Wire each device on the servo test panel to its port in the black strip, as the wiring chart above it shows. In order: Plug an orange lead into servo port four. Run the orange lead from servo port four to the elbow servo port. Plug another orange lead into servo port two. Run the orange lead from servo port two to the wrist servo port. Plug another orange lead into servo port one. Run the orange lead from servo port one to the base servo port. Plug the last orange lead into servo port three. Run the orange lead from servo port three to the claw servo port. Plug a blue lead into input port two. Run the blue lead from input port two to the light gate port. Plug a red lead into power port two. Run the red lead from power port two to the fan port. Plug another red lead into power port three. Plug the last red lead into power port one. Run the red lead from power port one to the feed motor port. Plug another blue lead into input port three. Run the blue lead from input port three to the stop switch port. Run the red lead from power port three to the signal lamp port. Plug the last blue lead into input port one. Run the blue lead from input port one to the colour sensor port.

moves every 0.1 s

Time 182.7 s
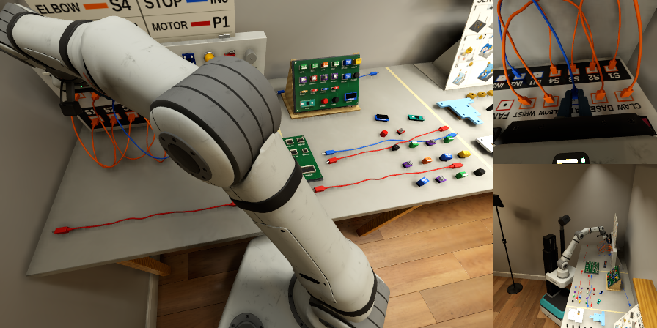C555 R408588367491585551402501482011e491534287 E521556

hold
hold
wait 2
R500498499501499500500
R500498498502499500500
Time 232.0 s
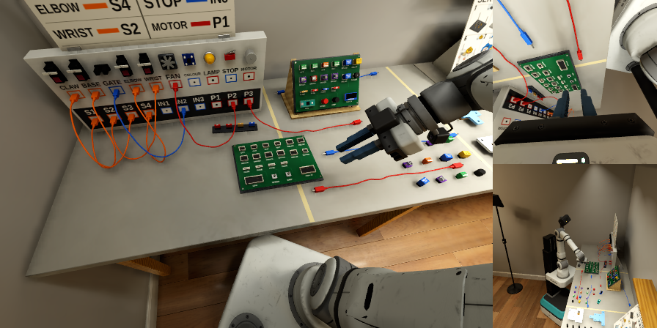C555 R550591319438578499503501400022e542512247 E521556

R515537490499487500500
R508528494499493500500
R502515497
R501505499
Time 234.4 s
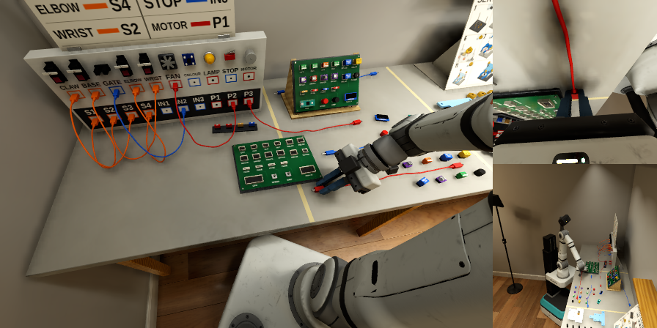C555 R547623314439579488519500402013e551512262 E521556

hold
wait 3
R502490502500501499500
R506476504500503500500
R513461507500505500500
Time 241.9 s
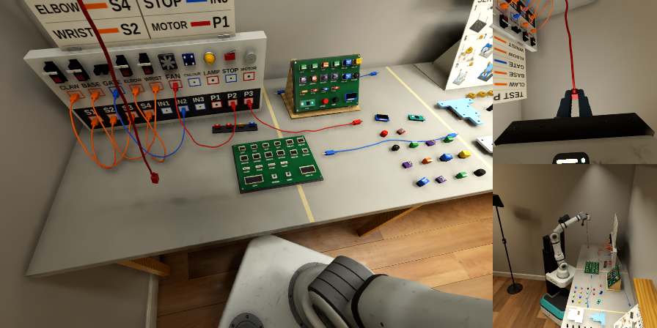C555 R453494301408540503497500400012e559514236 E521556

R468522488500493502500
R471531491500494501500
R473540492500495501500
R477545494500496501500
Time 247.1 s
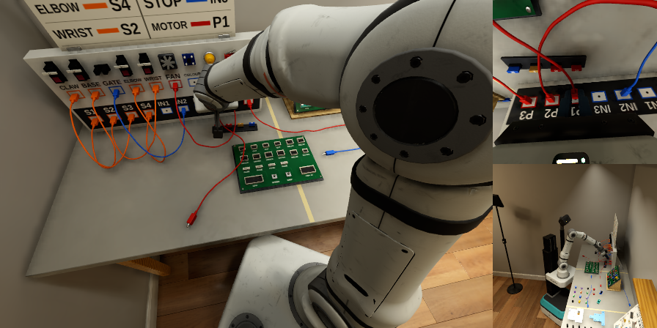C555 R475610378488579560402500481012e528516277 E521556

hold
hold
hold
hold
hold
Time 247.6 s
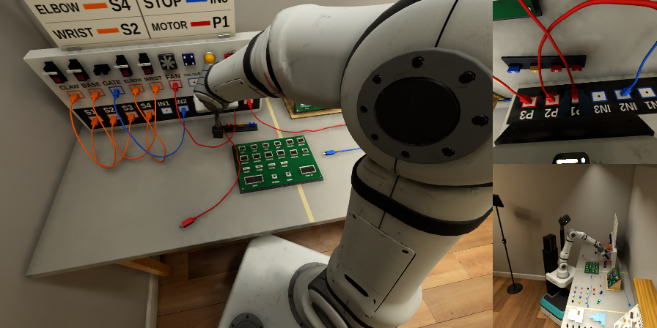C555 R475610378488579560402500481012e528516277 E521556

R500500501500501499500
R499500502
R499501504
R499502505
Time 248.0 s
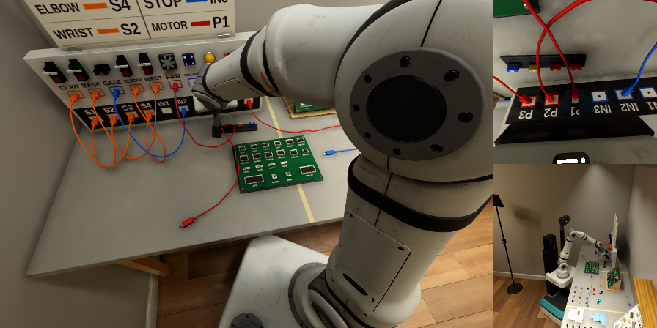C555 R475611379489579560402501482012e527517278 E521556

R499501506
R499500506
R499499506
R498499507501500500500
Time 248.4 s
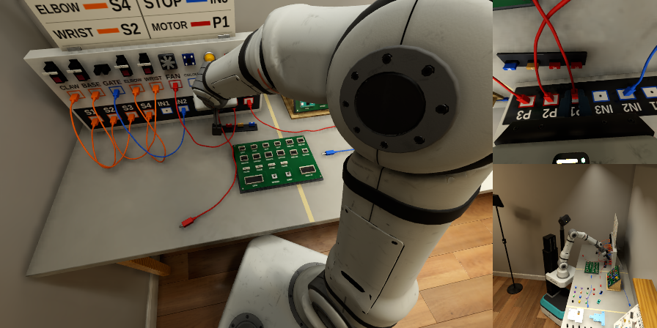C555 R474611381490580560402501482012e526517280 E521556

R498499508
R498499509
R498499510
R498500511
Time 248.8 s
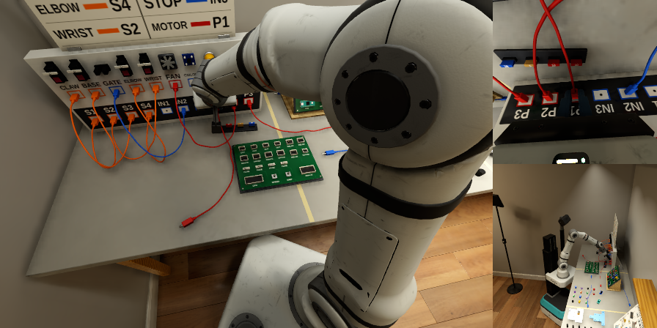C555 R474611382490580559402501482012e526518281 E521556

hold
R500501501500500500500
R499500501501500500500
hold
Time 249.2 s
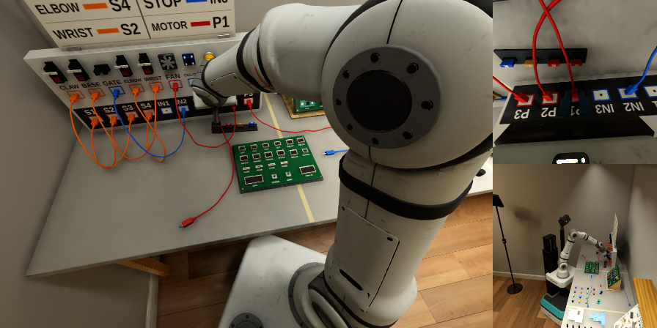C555 R474611382490580560402501482012e526518281 E521556

hold
hold
hold
R500500500500500500500
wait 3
R500500500500500500510
hold
hold
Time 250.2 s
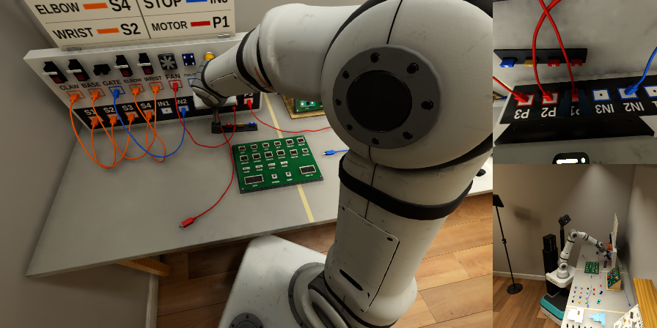C555 R474611382490580560402501482014e526518281 E521556

hold
hold
hold
R501490493501499501500
R502479484501498501500
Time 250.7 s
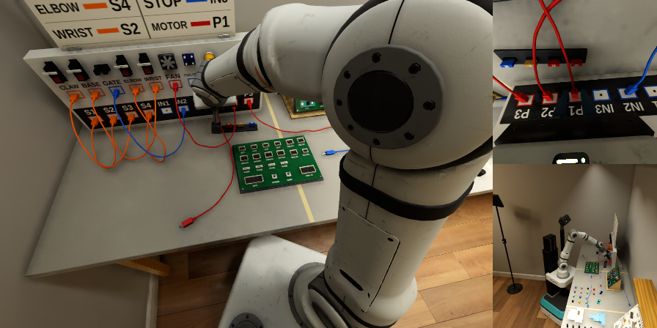C555 R474610381490579560402501482022e527517279 E521556

R502468471501494500500
R501467463500488500500
R500468459500484500500
R499473460500481500500
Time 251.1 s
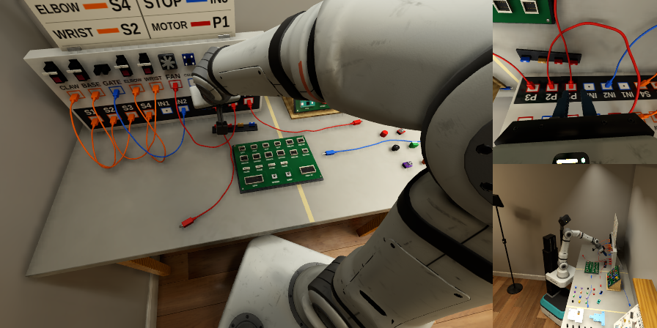C555 R475597367481579559405501468022e536513265 E521556

R498478462499480499500
R498480463499480500500
R498481464499480500500
R498483465500480500500
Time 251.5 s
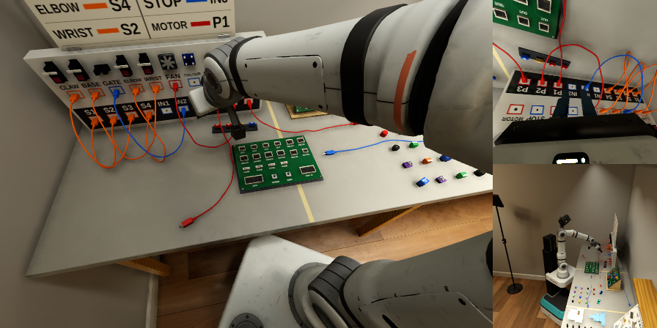C555 R474589352466579551418501443022e546511252 E521556

R498484467500480500500
R498485467500480500500
R497486468499480500500
R497487468499480499500
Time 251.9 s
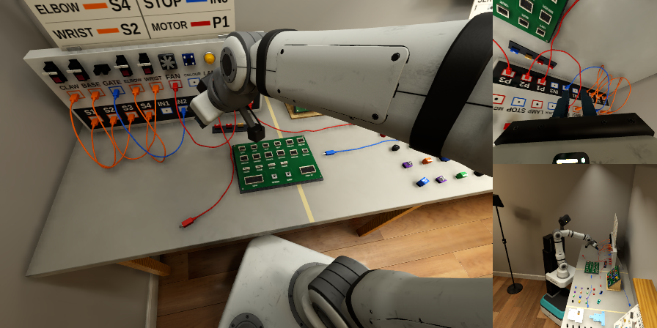C555 R473583340454579541434501425022e553512242 E521556

R498488468500480499500
R498490468500480500500
R498492470499480500500
R497494472499480500500
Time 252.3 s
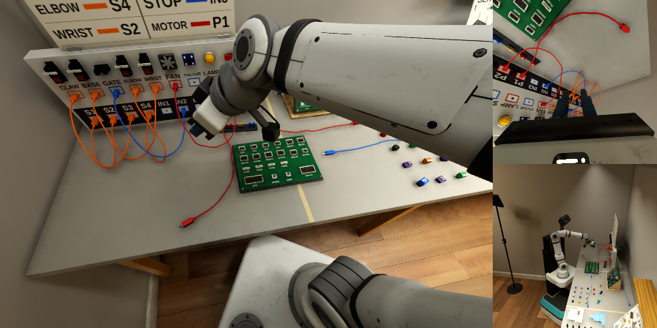C555 R472578326444579525461501408022e557513236 E521556

R497495473499480500500
R497498473499480500500
R497501475499480500500
R497504476499480501500
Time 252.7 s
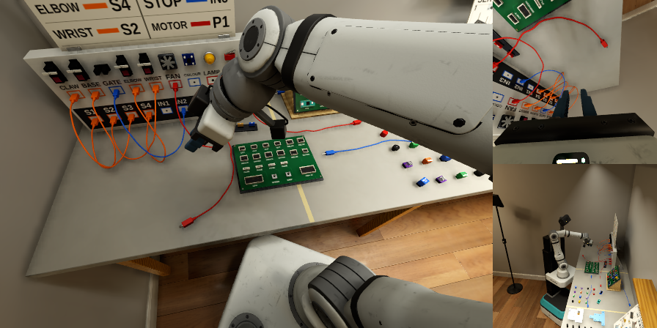C555 R471577315439579507488500401022e557514234 E521556

R498508477499480501500
R497511478499480500500
R497515479499480500500
R497519480499480500500
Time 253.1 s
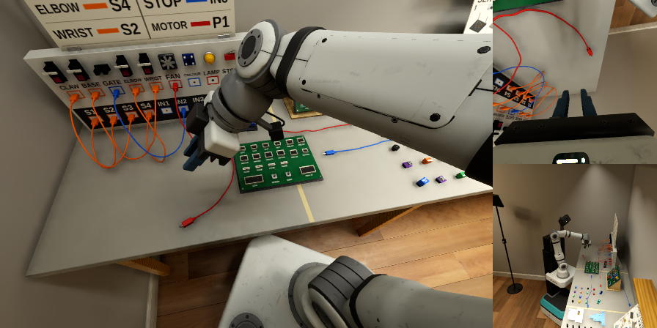C555 R470580307439579492513500401022e556513237 E521556

R498524481500480500500
R497528482500480500500
R497536483500481501500
R497542485499482501500
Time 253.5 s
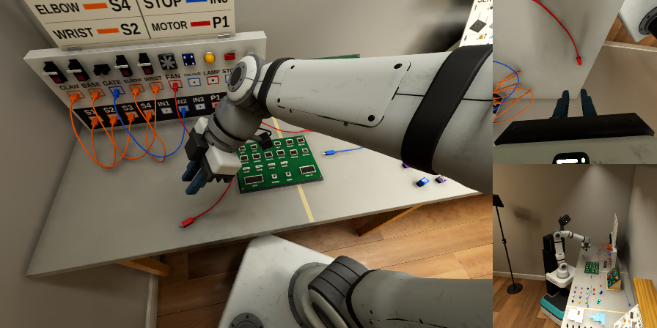C555 R469593298444578473544500410022e552512244 E521556

R499538489499488500500
R500529494500493500500
R500515498
R500506500
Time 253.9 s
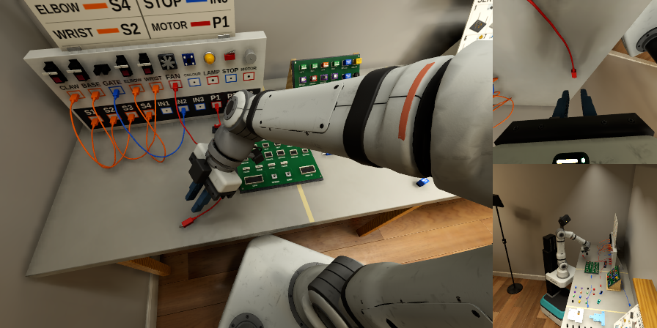C555 R468605295447578466555500416022e547511251 E521556

hold
hold
hold
R494509496500500499500
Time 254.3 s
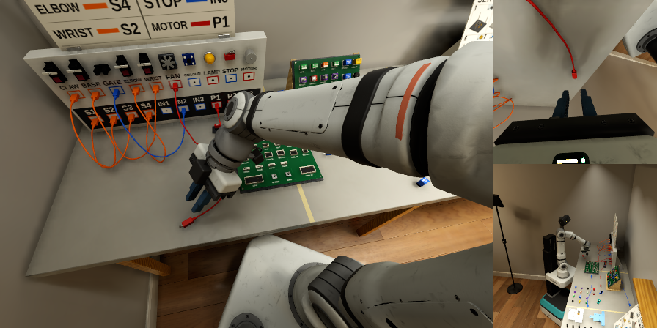C555 R468605295447578466554500416022e547511251 E521556

R488519492
R485527491501500499500
R487528492
R492528495
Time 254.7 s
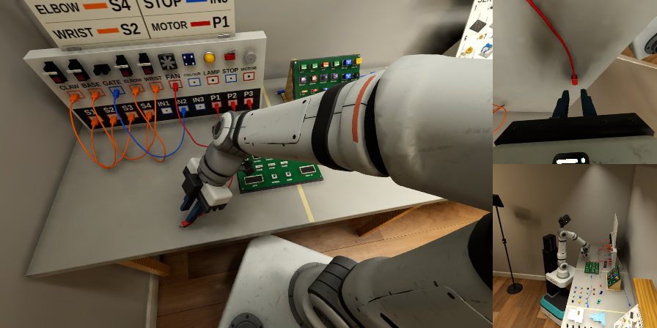C555 R463615291449579466555500416022e542512256 E521556

R497526498500501500500
R500518500
R500511500
R500505500
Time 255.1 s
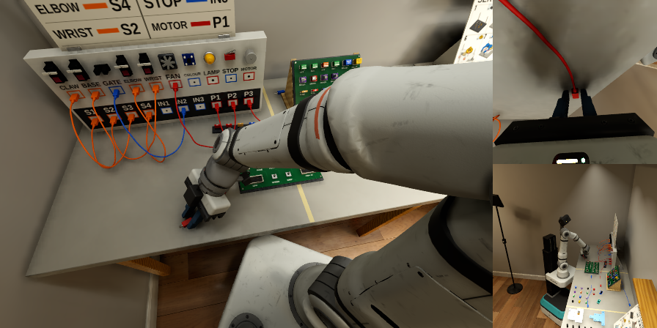C555 R463623291448579467554500416022e538512261 E521556

hold
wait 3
R500501500500500499478
hold
hold
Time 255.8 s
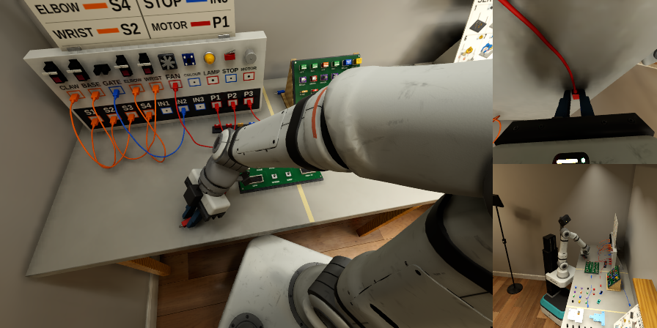C555 R463623291449579467554500416013e538512261 E521556

hold
hold
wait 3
R501488500500501500500
R501473502500502500500
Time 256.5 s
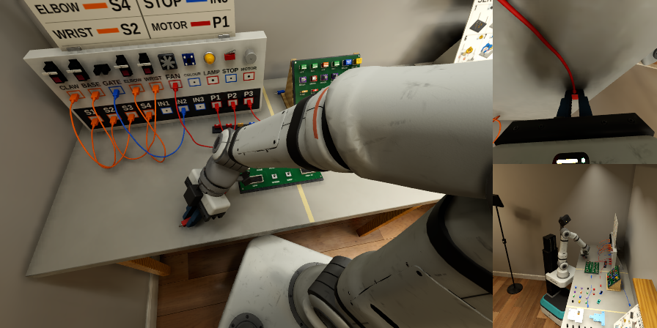C555 R463622291449579467553499415012e539512260 E521556

R503457508500507500500
R505449513500512500500
R508447519500516500500
R509451522500519500500
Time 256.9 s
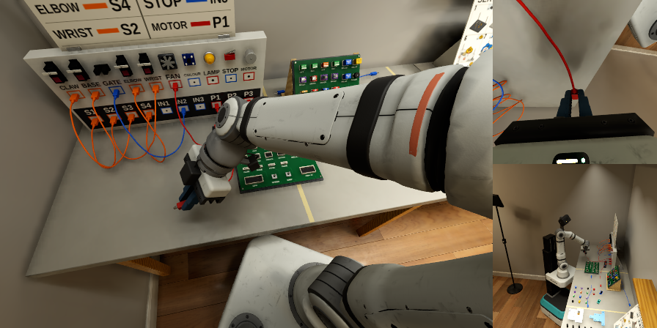C555 R464602296444579475540500408012e549512248 E521556

R509459524500520499500
R509463523500520499500
R509467524500521500500
R509469524501521500500
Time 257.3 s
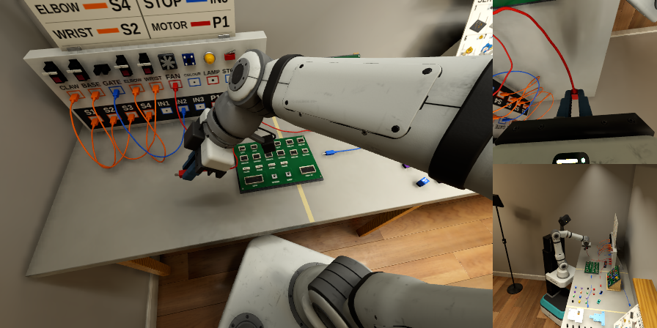C555 R468587306440580492512499401012e555513238 E521556

R511471525501521500500
R512473526500520500500
R513475527500520500500
R515477529500521499500
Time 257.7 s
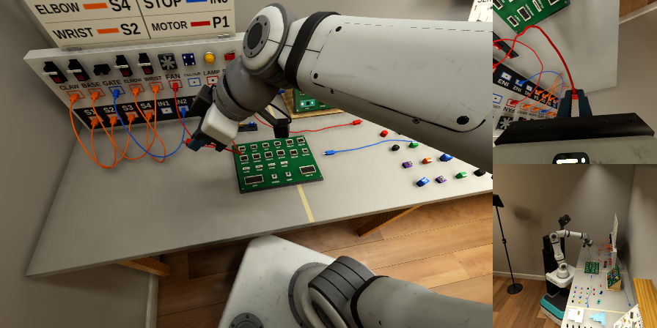C555 R473576317441580510483499401012e557514233 E521556

R517479530500521500500
R519482532500521500500
R521485535501521500500
R523488537501521500500
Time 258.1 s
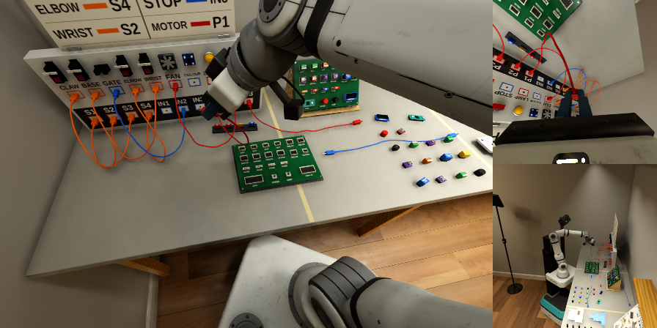C555 R481568330446580527455499411012e556514232 E521556

R526493539501520501500
R527497540501520501500
R526501540501521500500
R524506539501521500500
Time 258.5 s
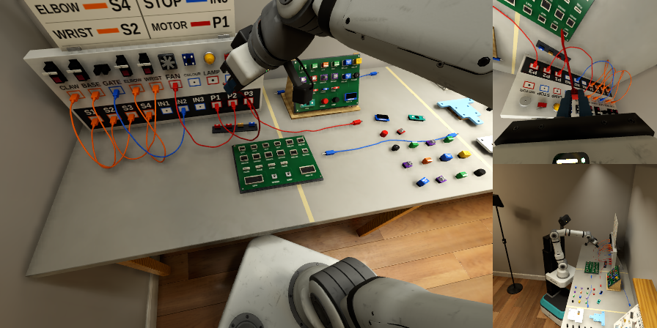C555 R491566346455579542431499427012e552513235 E521556

R520511537501521500500
R518515535500521500500
R514519534500520500500
R511524533500520500500
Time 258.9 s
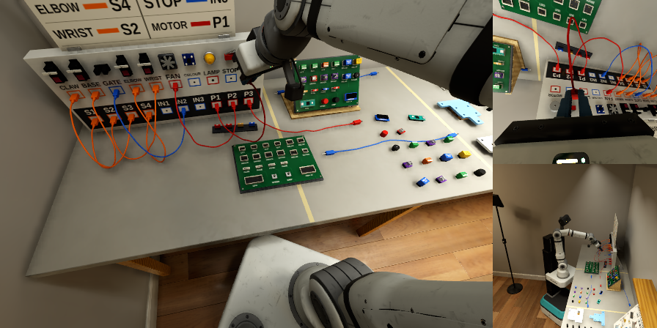C555 R499572361469579553413499450012e549512243 E521556

R509528535500521500500
R507530536500520500500
R504527535501516499500
R501522530501511499500
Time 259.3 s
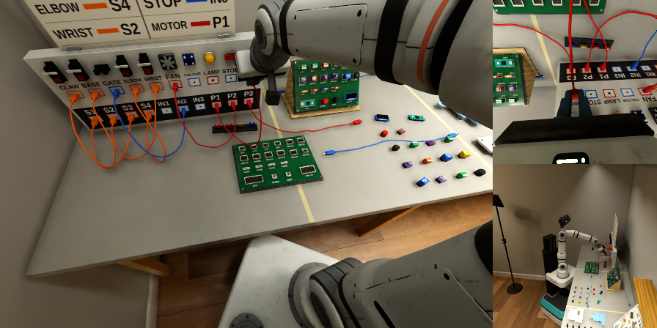C555 R502583375485579559403500475012e544512257 E521556

R499515523500507500500
R499509516
R499504508
hold
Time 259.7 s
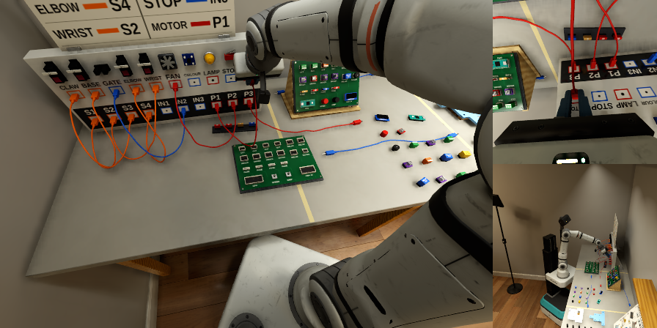C555 R502588382488579560402499482012e541512264 E521556

hold
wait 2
R500500501
R499501503500500499500
R498502504
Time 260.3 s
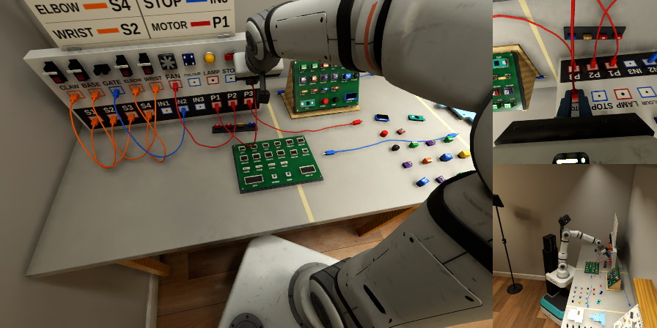C555 R501588383489579560402500481012e540512265 E521556

R498503505
R499503505
R499502506
R499500505501500500500
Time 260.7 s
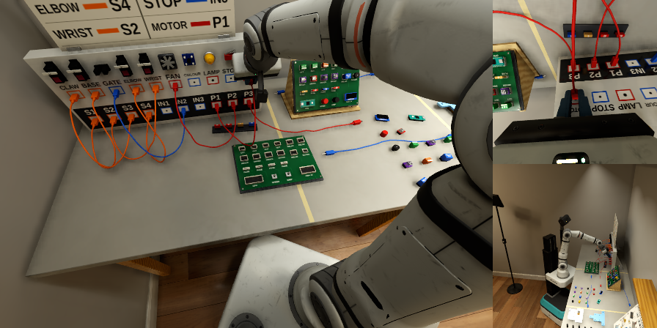C555 R501589385489579560402500481012e539513268 E521556

R498499506
R498499507
R498499509
R497499510
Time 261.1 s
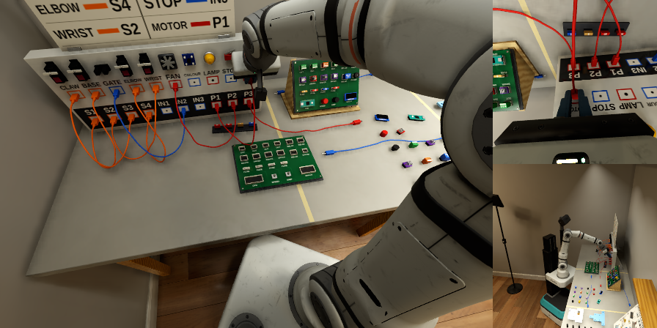C555 R500589386490580559402501482012e539513269 E521556

R497500511
R498500509
R500500501501500500500
hold
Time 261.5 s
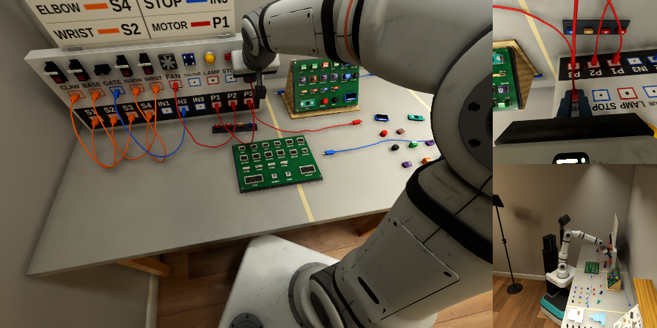C555 R500589387490580559402501482012e539513270 E521556

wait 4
R500500500500500500500
hold
hold
hold
R500500500500500500516
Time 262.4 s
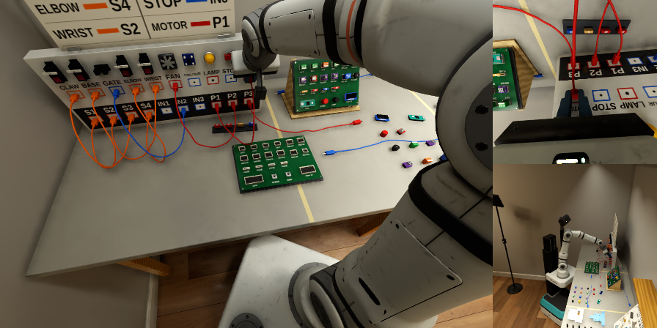C555 R500589387490580559402501482012e539513269 E521556

hold
hold
hold
hold
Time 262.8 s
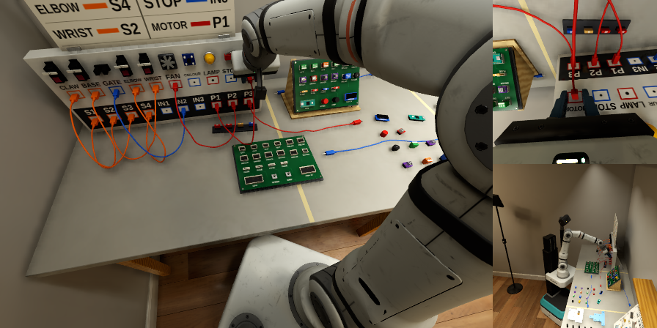C555 R500589387490580559402501482028e539513269 E521556

hold
R502492491501500501500
R507483481
R522477476
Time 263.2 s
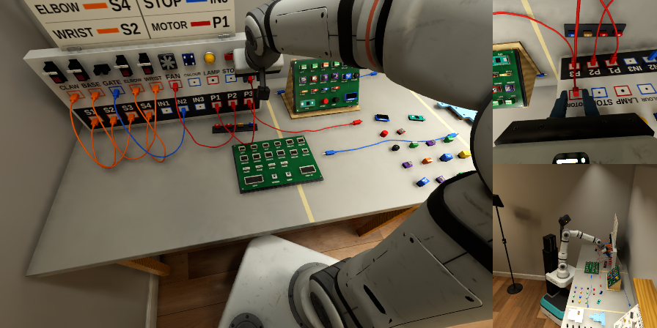C555 R502584382489579560402500482028e541512265 E521556

R537479479500501500500
R550485487500502501500
R555490494500503501500
R558495502499503501500
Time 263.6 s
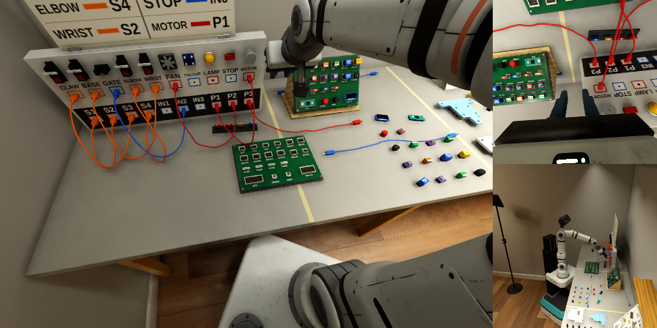C555 R520579377489579561401499484028e545511253 E521556

R558497506499504501500
R558498511500505501500
R557500515500506500500
R556501520499507500500
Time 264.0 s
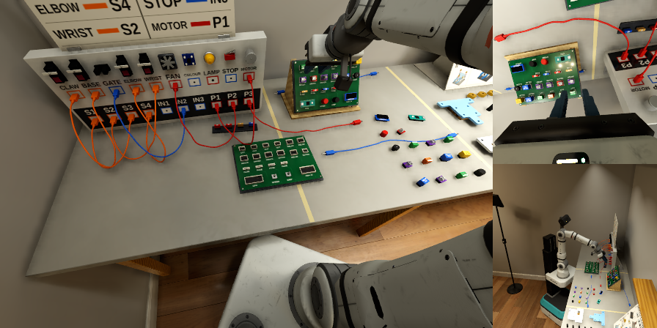C555 R546578382492579561400497491028e545511255 E521556

R555501523499508501500
R554500525499509502500
R553501526499510502500
R552501529500511501500
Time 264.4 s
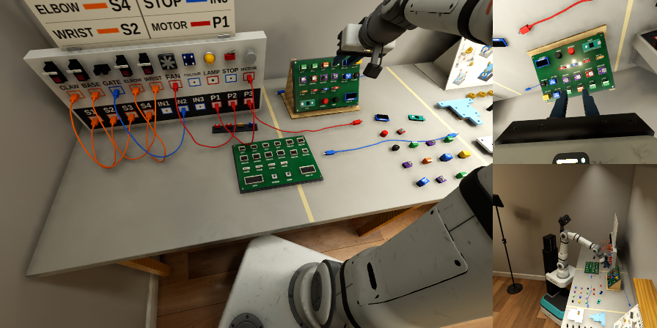C555 R565578391496580560400494502028e548513267 E521556

R551502530500511501500
R550501531500511501500
R549501532500511502500
R548502533500511502500
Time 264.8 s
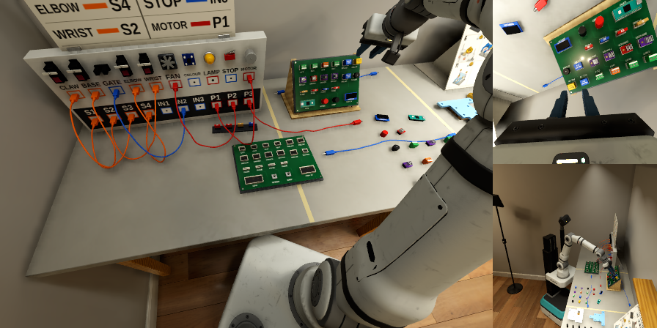C555 R588579405504580559402491519028e555516281 E521556

R548503533500512502500
R548503533500512502500
R547503534501512502500
R546505535501512501500
